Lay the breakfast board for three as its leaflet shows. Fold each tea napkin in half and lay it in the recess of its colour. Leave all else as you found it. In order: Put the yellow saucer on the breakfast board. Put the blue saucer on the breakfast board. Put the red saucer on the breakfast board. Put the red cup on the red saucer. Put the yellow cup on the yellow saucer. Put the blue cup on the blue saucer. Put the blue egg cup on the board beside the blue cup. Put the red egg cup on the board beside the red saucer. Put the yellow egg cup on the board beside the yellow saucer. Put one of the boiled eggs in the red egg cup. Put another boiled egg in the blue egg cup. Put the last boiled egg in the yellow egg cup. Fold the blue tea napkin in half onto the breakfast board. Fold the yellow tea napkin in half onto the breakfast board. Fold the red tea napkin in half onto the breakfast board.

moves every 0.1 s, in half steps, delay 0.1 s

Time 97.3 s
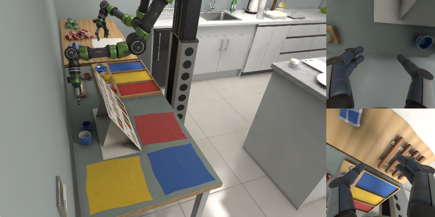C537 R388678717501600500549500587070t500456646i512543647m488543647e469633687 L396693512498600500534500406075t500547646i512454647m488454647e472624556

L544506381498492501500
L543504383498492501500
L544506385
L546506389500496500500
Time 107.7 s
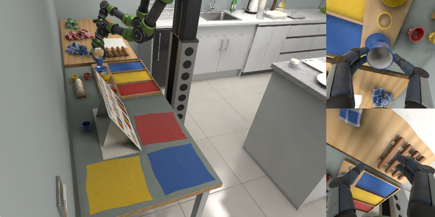C537 R388678717501600500549500587070t500456646i512543647m488543647e469633686 L397692646499600500415500448051t500534645i512466646m488465647e478623600

L506532513
L505522507
hold
L504504498500500500500
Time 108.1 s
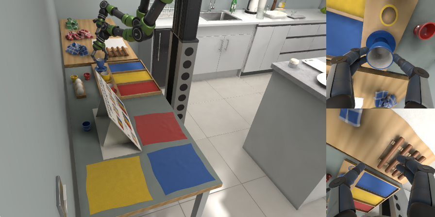C537 R388678717501600500549500587070t500456646i512543647m488543647e469633686 L397697648499600501414500449051t500534645i512466646m488465647e477622602

hold
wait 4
L503498497
hold
hold
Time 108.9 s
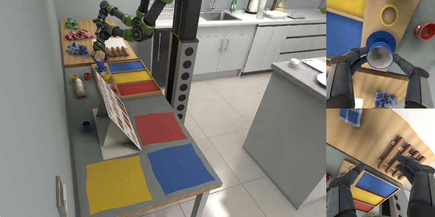C537 R388678717501600500549500587070t500456646i512543647m488543647e469633686 L397697647499600501414500449051t500534645i512466646m488465647e477622602

hold
L501502497
L501504497
L501508497
L504510498
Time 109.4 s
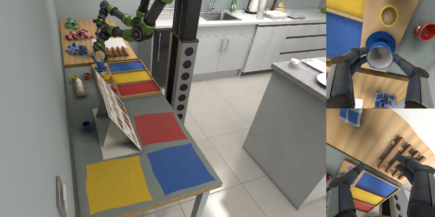C537 R388678717501600500549500587070t500456646i512543647m488543647e469633686 L397698647499600501414500449051t500534645i512466646m488465647e477622602

L504512498
L504514498
L502514499
L502516499
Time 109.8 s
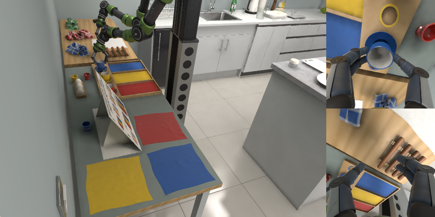C537 R388678717501600500549500587070t500456646i512543647m488543647e469633686 L397700647499600501414500449051t500534645i512466646m488465647e477622602

L502512499
L502508499
hold
hold
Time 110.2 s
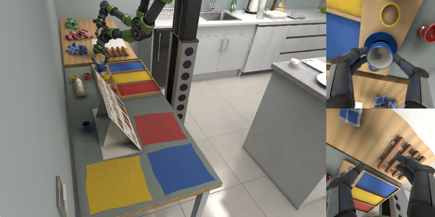C537 R388678717501600500549500587070t500456646i512543647m488543647e469633686 L397702647499600501414500449051t500534645i512466646m488465647e476621603

hold
Lt500494500i500505500m500507499
Lt500498500i500502500m500502500
Lt500501500i500499500m500499500
Lt500502500i500497500m500498500
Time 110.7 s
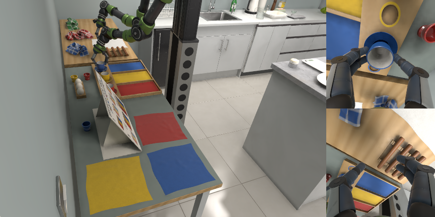C537 R388678717501600500549500587070t500456646i512543647m488543647e469633686 L397702647499600501414500449054t500536645i512466646m488464647e476621603

Lt500503500i500496500m500496500
Lt500504500i500495500m500495500
Lt500510500i500490500m500491500
hold
hold
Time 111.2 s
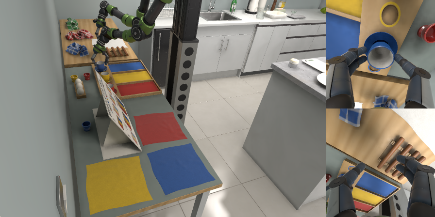C537 R388678717501600500549500587070t500456646i512543647m488543647e469633686 L397702647499600501414500449068t500543646i512458647m488458647e476621603

hold
hold
Lm500499500
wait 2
L504490498
L503480497
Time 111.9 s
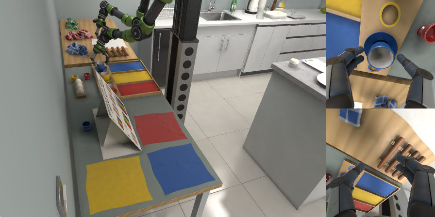C537 R388678717501600500549500587070t500456646i512543647m488543647e469633686 L397702647499600501414500449075t500547645i512455646m488454647e476621603

L503460497
L499444492500498500500
L493436468500492500500
L486442436500482500500
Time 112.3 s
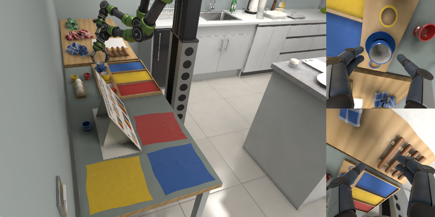C537 R388678717501600500549500587070t500456646i512543647m488543647e469633686 L397694646499600501415500448075t500547645i512455646m488454647e478623601

L480460404500472500500
L474474385500466500500t500499500i500501500m500501500
L476486373500462500500
L479488370500458500500
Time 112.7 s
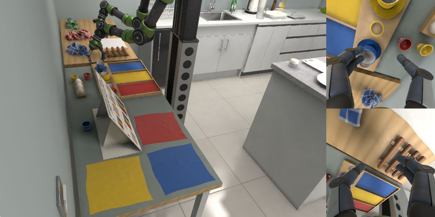C537 R388678717501600500549500587070t500456646i512543647m488543647e469633686 L393689629499600501425500434074t500546645i512455646m488455647e479625594

L486492367500456500500m500501500
L493494368498454501500t500499500
L499498370498454501500t500495500i500504500m500503500
L503502370497454499500t500499500i500501500m500501500
